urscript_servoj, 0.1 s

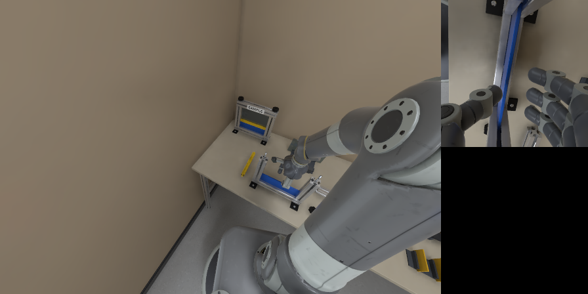R joints 18 9 6 136 -10 33 -7, 447 -84 149, 13 -2 -99, 97 -22 13, 32, tips 0 -29 176, 30 26 178, 0 27 178, -30 27 178. Torso joints 805. Base. Camera 16 172 821, 64 12 -76, 19 -98 0
servoj([0.3224, 0.1496, 0.1104, 2.3653, -0.1706, 0.5736, -0.1160])
rq_move(201)
set_thumb([0.000, -0.029, 0.176])
set_index([0.030, 0.026, 0.178])
set_middle([0.000, 0.027, 0.178])
set_ring([-0.030, 0.027, 0.178])
set_torso([0.805])
set_base([0.000, 0.000, 0.0000])

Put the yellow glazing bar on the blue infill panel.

servoj([0.3331, 0.1226, 0.1432, 2.3120, -0.1772, 0.6646, -0.2892])
rq_move(198)
set_thumb([0.000, -0.030, 0.176])
set_index([0.030, 0.027, 0.178])
set_base([0.000, 0.000, -0.0005])
